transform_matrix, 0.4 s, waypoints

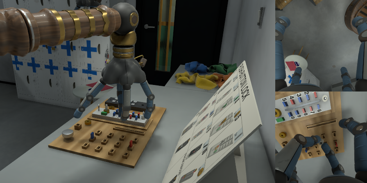R 760 -119 87, 1 0 -100, 28 -96 0, 10, tips 0 -15 179, 76 0 184, 0 14 177, -136 0 165. L 489 543 284, 0 0 -100, 0 -100 0, 195, tips 0 110 179, 110 0 179, 0 -110 179, -110 0 179. Camera 839 -767 402, -5 94 -34, 100 7 3
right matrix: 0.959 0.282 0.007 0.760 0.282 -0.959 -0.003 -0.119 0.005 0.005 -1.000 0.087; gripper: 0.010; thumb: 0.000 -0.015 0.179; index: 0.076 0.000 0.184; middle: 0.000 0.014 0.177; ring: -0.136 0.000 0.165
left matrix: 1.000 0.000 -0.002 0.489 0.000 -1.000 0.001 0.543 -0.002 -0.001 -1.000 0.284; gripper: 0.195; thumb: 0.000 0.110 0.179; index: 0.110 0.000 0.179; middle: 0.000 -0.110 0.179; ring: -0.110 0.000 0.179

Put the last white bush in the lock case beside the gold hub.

right matrix: 0.517 0.856 0.007 0.725 0.856 -0.517 -0.003 -0.075 0.001 0.008 -1.000 0.087; gripper: 0.000; thumb: 0.000 -0.014 0.178; index: 0.075 0.000 0.184; middle: 0.000 0.012 0.176
left matrix: 1.000 0.000 -0.001 0.489 0.000 -1.000 0.001 0.543 -0.001 -0.001 -1.000 0.284
